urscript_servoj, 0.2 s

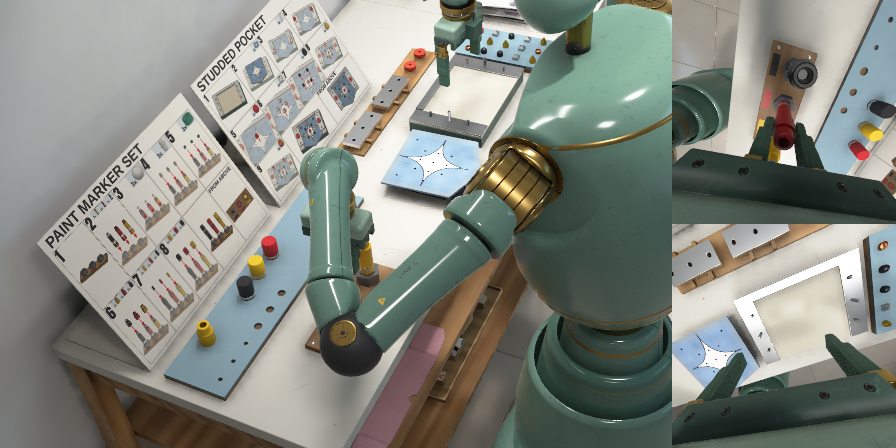R joints 103 54 -90 115 126 -110 96, 465 -242 144, 0 0 -100, 0 -100 0, 110. L joints 43 67 -27 135 133 -139 -151, 365 312 121, 0 0 -100, 98 18 0, 28. Torso joints 249. Base. Camera -441 1212 1379, 48 -54 -69, -81 -58 -11
servoj([1.7931, 0.9477, -1.5771, 2.0046, 2.2027, -1.9189, 1.6755]) # right
rq_move(0) # right
servoj([0.7457, 1.1607, -0.4703, 2.3642, 2.3294, -2.4259, -2.6345]) # left
rq_move(190) # left
set_torso([0.249])
set_base([0.000, 0.000, 0.0000])

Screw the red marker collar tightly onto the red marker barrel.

servoj([0.7423, 1.1599, -0.4705, 2.3667, 2.3259, -2.4245, -2.6335]) # left
rq_move(155) # left
set_base([0.000, 0.000, -0.0001])
